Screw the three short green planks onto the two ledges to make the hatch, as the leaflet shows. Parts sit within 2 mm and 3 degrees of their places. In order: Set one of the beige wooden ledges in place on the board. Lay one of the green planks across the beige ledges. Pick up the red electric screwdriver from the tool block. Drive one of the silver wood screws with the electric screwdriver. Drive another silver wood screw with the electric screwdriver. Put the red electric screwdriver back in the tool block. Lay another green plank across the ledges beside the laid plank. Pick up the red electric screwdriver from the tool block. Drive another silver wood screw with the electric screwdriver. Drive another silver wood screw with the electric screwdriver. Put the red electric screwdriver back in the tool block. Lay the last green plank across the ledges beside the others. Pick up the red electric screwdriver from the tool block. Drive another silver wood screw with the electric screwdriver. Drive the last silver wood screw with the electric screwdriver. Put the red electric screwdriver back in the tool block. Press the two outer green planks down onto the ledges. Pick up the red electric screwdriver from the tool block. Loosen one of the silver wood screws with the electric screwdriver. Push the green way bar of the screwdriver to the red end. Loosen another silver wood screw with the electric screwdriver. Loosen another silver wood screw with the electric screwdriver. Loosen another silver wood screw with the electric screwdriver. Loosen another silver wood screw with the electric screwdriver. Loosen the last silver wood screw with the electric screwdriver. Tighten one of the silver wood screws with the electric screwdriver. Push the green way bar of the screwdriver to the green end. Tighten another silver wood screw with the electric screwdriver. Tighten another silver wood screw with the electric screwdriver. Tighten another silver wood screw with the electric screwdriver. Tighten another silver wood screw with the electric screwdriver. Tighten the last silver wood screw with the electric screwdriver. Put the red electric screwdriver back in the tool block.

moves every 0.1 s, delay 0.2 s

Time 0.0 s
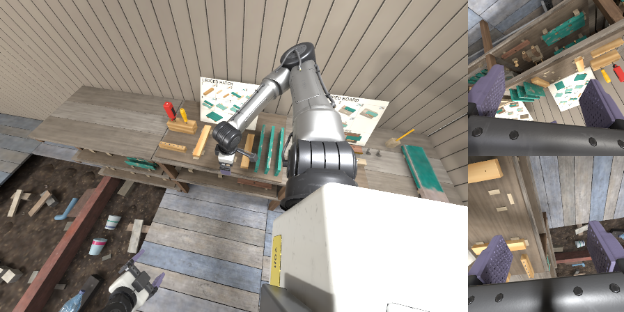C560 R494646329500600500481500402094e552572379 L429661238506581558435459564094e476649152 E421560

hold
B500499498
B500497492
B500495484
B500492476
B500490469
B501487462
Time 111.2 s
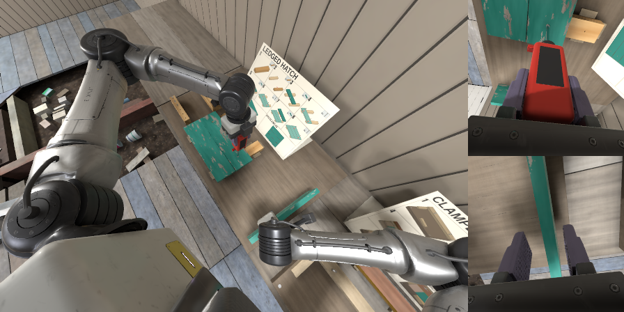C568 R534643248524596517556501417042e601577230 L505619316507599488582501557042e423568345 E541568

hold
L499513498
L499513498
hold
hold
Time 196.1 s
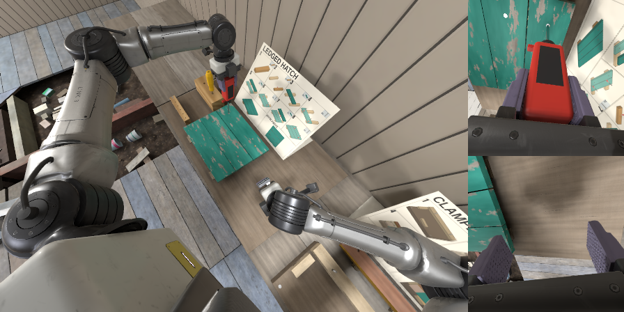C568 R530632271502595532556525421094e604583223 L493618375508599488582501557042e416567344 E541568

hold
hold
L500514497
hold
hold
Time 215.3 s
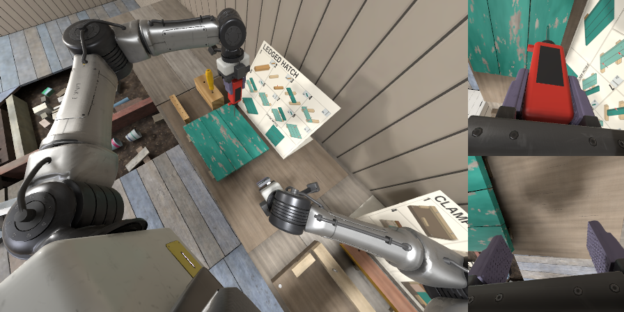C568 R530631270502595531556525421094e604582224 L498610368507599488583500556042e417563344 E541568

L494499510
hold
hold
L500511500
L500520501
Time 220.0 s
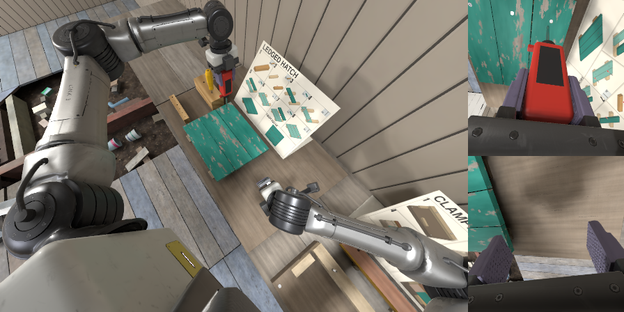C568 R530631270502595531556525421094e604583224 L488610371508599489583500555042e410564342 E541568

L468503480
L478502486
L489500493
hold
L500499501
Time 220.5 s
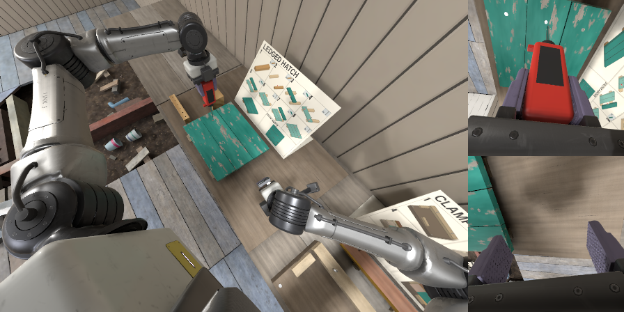C568 R530631270501595531556525421094e604582224 L474612362508599489583500555042e395565337 E541568

hold
hold
hold
L500508500
L500515500
L499514500
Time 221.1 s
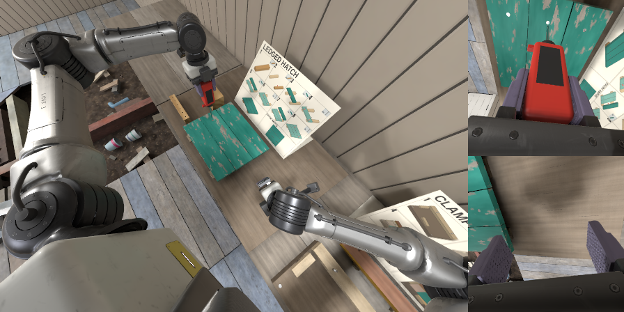C568 R530631270502595531556525421094e604583224 L474613362507599489583500555042e394565336 E541568

L499508501
L500503501
hold
hold
hold
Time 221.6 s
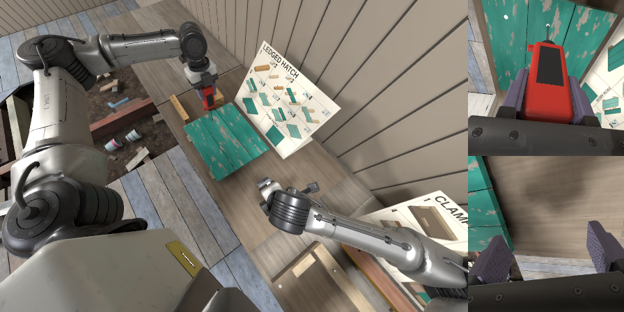C568 R530631271502595532556525421094e604583223 L474617362508599488583500556042e395566336 E541568

L500504500
hold
hold
hold
hold
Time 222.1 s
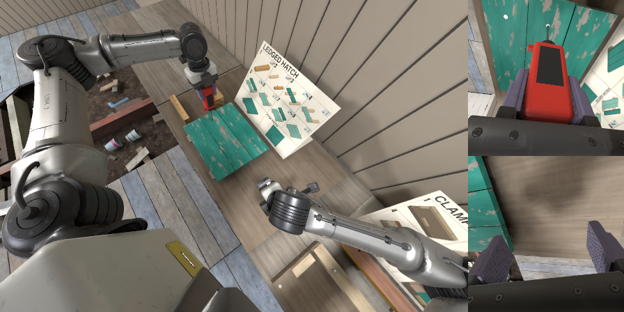C568 R530631271502595532556525421094e604583223 L474617362508599488583500556042e395567336 E541568

L500507499
L501512499
L501514499
L500516498e499501500
L500517497e500501500
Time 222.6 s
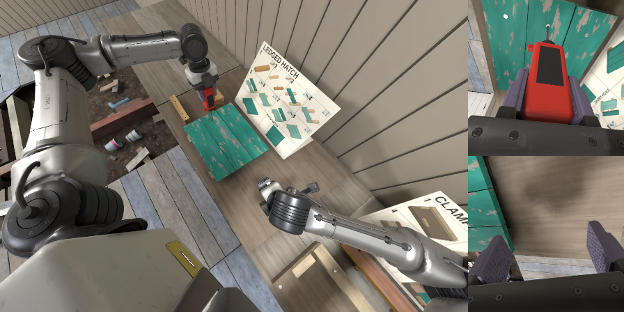C568 R530631271502595532556526421094e604583223 L474617362507599488582501558042e395567336 E541568

hold
hold
hold
hold
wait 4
L499504497
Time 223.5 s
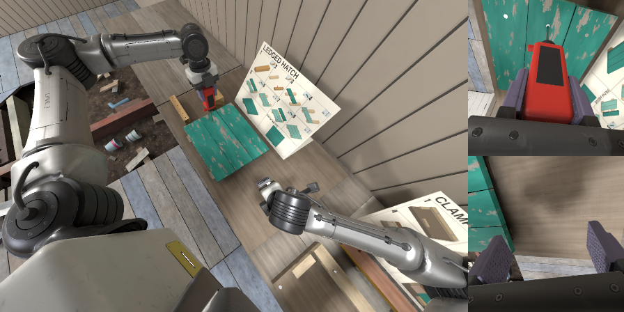C568 R530631271502595532556526421094e604583223 L474617362507599487582501557042e395566336 E541568

L498491499
L493477509
L486468523
L479474535
L476485539
L475491540
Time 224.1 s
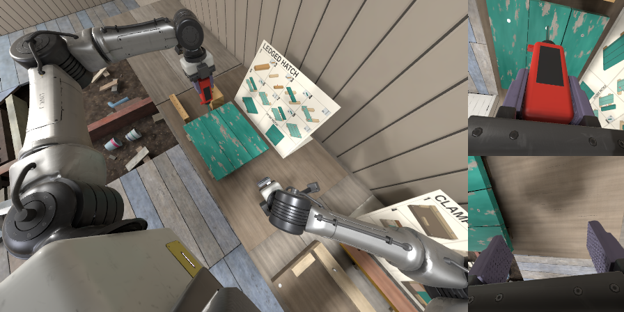C568 R530631271502595532556525421094e604582223 L469608369508599489583500555042e393564336 E541568

L474493541e503496501
L474495543e507495503
L477498543
L489500545
L501500547
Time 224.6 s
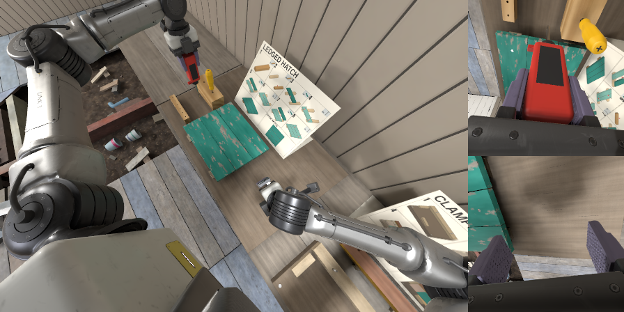C568 R530631270502595531556525421094e604583224 L455605391508599489583500555042e396563337 E541568

L512500545
L517501541
L516501531
L512501521
L506500511
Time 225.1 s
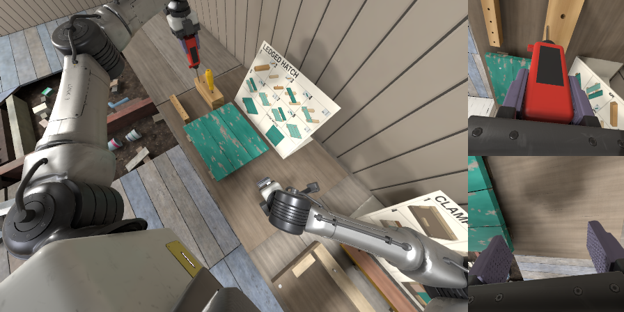C568 R530631270502595532556525421094e604582224 L457605413508599488583500555042e418563344 E541568

hold
hold
hold
L501506501
L500513501
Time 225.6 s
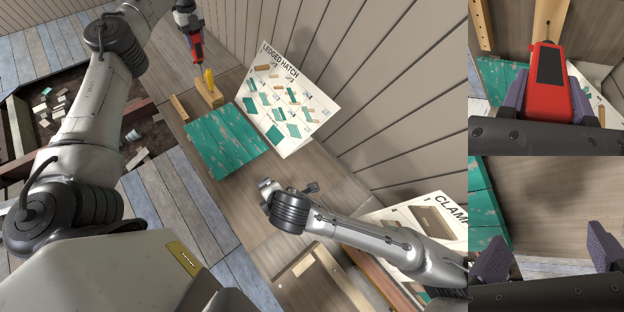C568 R530631270502595531556525421094e604582224 L459606418507599489583500555042e430563346 E541568

L500517501
L500518501
L500524500
L500530500
L500531500
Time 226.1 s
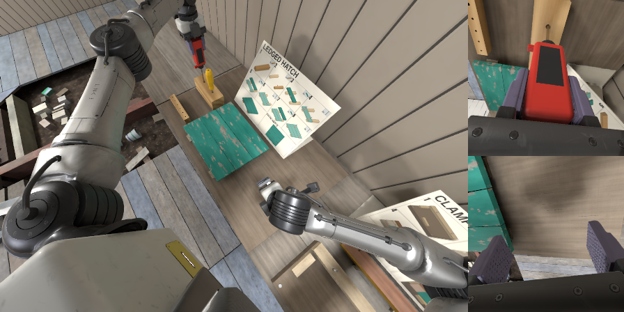C568 R530631270502595531556525421094e604582224 L460614419508599489583500555042e430568346 E541568

L499524500
L500512501
hold
hold
hold
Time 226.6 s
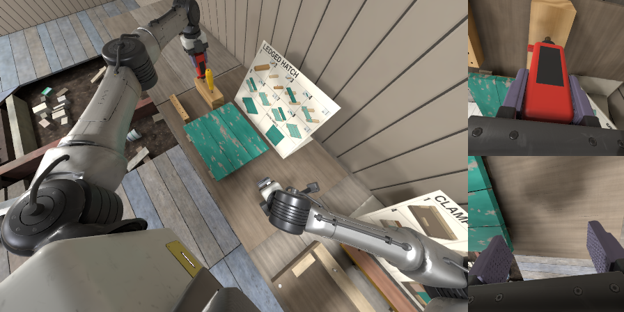C568 R530631270502595531556525421094e604582224 L460626418508599489583500555042e432573346 E541568

hold
hold
L499499501
hold
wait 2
L500499501500500500524
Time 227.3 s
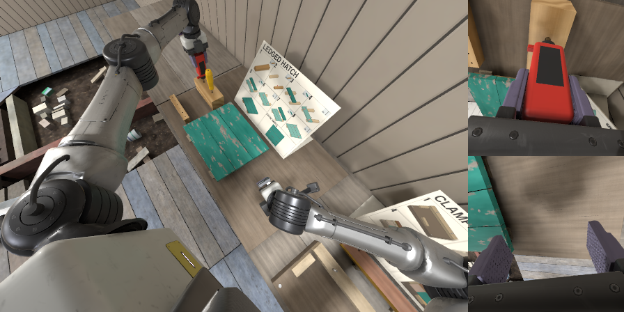C568 R530631270502595531556525421094e604582224 L459626419508599489583500555042e432573346 E541568

hold
hold
hold
hold
hold
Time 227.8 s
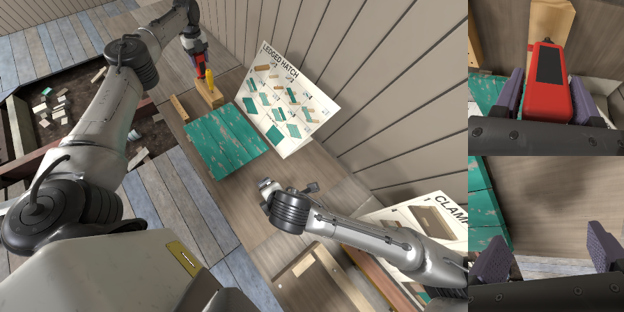C568 R530631270502595532556525421094e604583224 L459626419508599489583500555061e433573346 E541568

hold
hold
L500493500
L500480500e496486500
L498467499501500500528
L494459496504500501500
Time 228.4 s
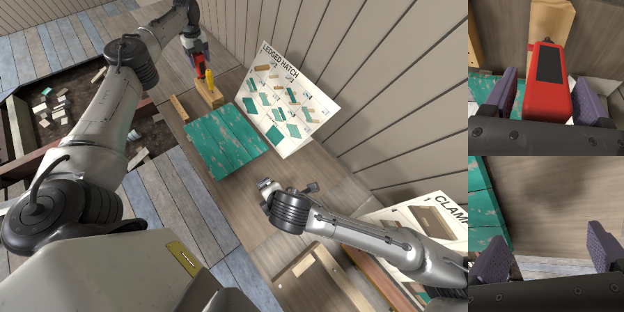C568 R530631270502595531556525421094e604583224 L459625419508599489583500555066e432573346 E541568

L490465491508499501500
L485481486512499501500
L482494482514500501500
L481498479516500502500
L480497479517499502500
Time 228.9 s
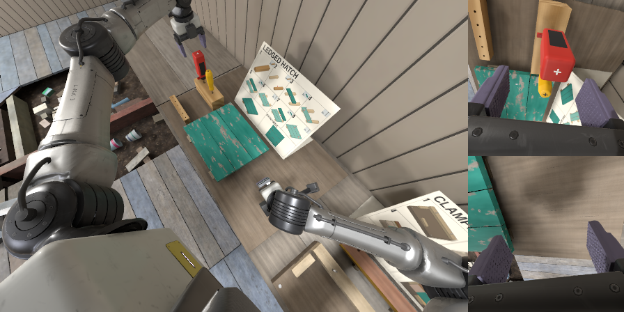C568 R530631271501595532556525421094e604583223 L455609415506600501583495556088e413564343 E541568

L481496480517500501500
L482497481515500501500
L486498485511500501500
L491498490508500501500
L496499496
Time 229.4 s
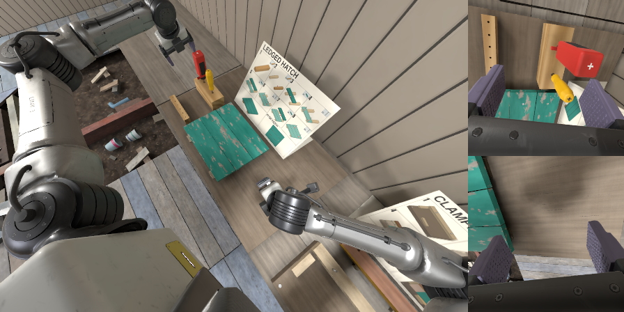C568 R530631270501595531556525421094e604583224 L444607403502594533583480552094e384565330 E541568

hold
L500500500
L500500500500500500500
R500501503500500500460 L501502498499500500460
R502506513501499500460 L502512490497500500460
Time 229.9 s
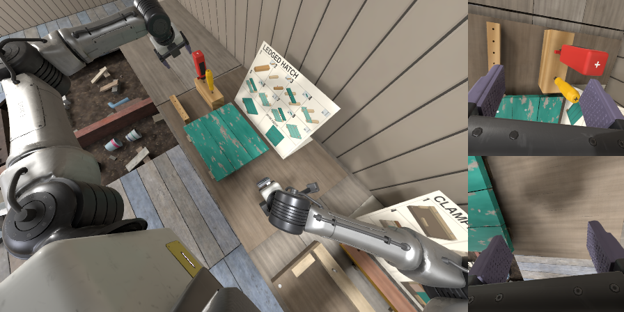C568 R530631270502595531556525421094e604583223 L442607401502592538583477551094e381565328 E541568

R504512524502499500460 L504523482494500500460
R506518533502499500500 L506532475491500500500
R507520540503499500460 L507537470488500501460
R508521544504499500460 L507540469488500501460
R508522544504499500460 L507540468488500500460
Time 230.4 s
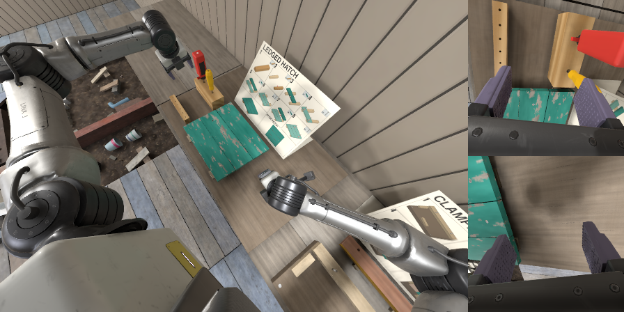C568 R533639285501594534557528422074e601586227 L445620391501597526583485554070e381567328 E541568

R508522543504498500460 L507540468488500500460
R507521542503498500460 L507539469489500500460e506504505
R505520536503499500460 L507536474490500500460
R502518529503500500461 L505530481492500500466
R500516521 L502526487495500501500
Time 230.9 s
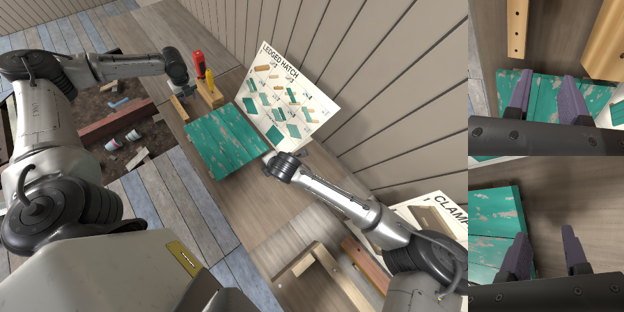C568 R536650307500592540559532426030e594592234 L449641375501600505583497556025e383570330 E541568

R498515514 L501522492498500500500
R497514511 L501520496499500500500
R496514509 L501520498499500500500
R495514508 L501520499
R495513506 L500520499
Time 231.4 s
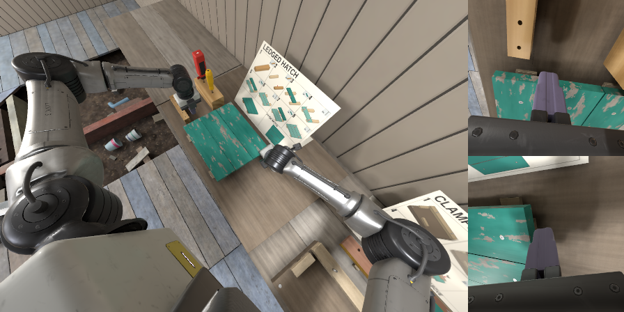C568 R535659316500591541559533426000e588597238 L450654370500600500583500556000e387573332 E541568

R497508503 L500520499
L500517500
L500509500
L500502500
hold
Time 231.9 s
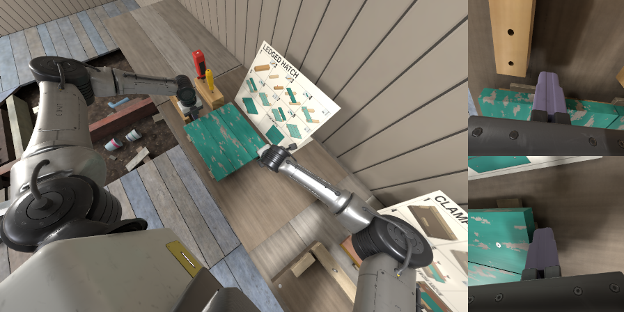C568 R534662317500591541559533426000e586599239 L450663370500600500583500556000e389576333 E541568

hold
R500500500500499500500
hold
L501500500
hold
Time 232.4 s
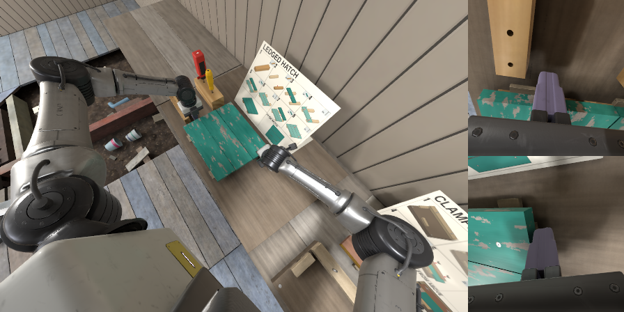C568 R534662317500591541559533427000e586599239 L450663370500600500583500556000e389576333 E541568

hold
L500500499
R499500502 L501500498
R498500504 L502500496
R497499505 L502500496
R497499504 L502500496
R497500504 L503500495
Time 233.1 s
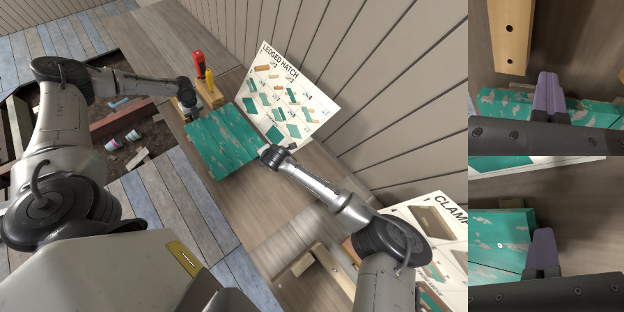C568 R533662318500591541559533427000e585599240 L451663369500600500583500556000e389576333 E541568

R496500505 L504500494
hold
L505501495
hold
hold
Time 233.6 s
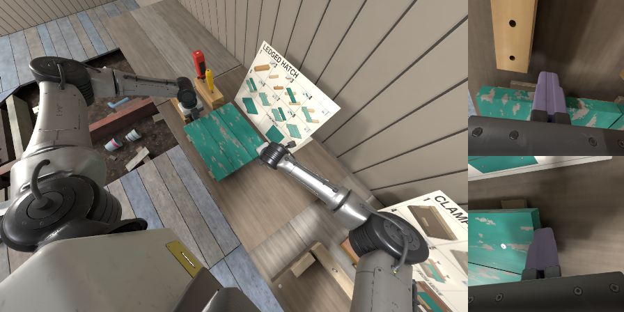C568 R533662319501592540559532426000e584599241 L451663368499600501583500556000e389576333 E541568

R499500500502500501500 L502501499499501499500
R501500496 L500500503
R501500496 L499500503
hold
R500500500 L499500501
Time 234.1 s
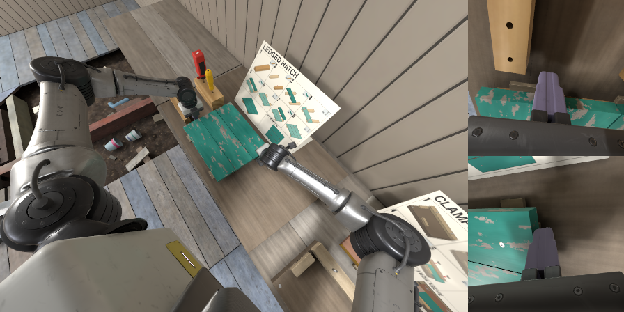C568 R533662318500591541559533426000e586599240 L451663369500600500583500556000e389576333 E541568

hold
hold
R499500502 L502500498
R497500505 L503500495e501497501
R496500506 L504500494
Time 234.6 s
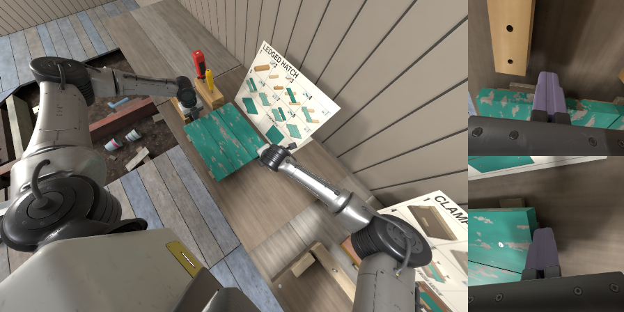C568 R533662318500591541559533427000e585599240 L451663369500600500583500556000e389576333 E541568

R496500505 L504500494
R495500507 L506500492
R494500508 L507500490
R494500508
hold
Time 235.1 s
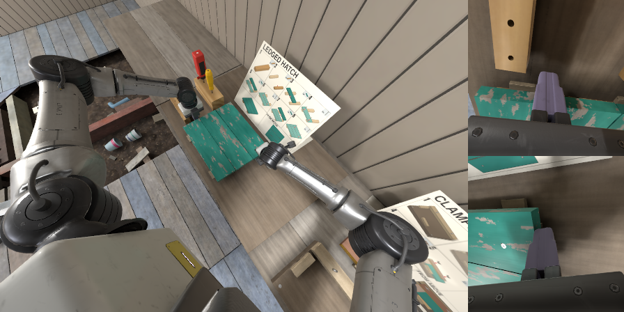C568 R533662319501592540559532426000e584599241 L451663368499600502583500556000e389576333 E541568

hold
R500500500 L503499497
R505498492 L498496503498501499540
R509488484 L497481506499501499540
R510477479502500502500 L497466506500500500540
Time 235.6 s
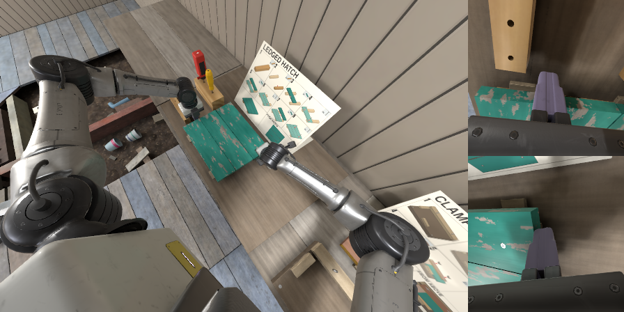C568 R533662319500591541559533426000e585599241 L451662369500600501583500556000e390576333 E541568

R498471481506499507500 L498456507503500500540
R484470483509498512500 L498452509505500499540
R475472485511498514500 L497450510506500499540
R472473488512498514500 L497450511506500500540
R472474490512498515500 L498451512506500500500
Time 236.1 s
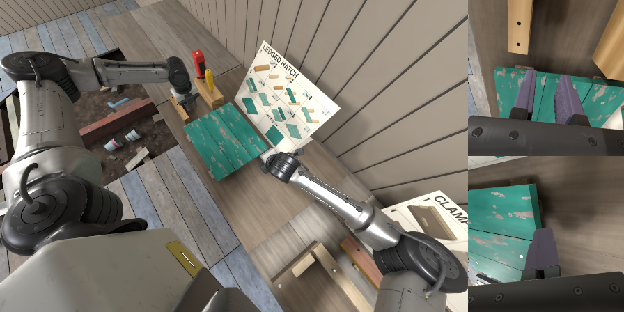C568 R530647308486584552554550433000e596597229 L449639373501600507583495555035e382570329 E541568

R473474490511498515500 L499451514506500499500
R473474489511497515500 L501455520504500499500
R473474489512497514500e501509491 L504461528501500499500e512490509
R473475489512498514500e497519489 L509472537497500498500
R475475490511498514500e493525488 L512482544493500498500
